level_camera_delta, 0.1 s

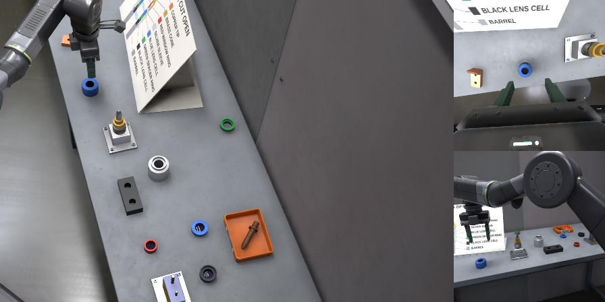R -211 1442 1174, 0 100 0, 26 0 -97, 64. Camera 1582, 10 84 53, 99 -12 0

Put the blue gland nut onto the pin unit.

R493526512500483500500
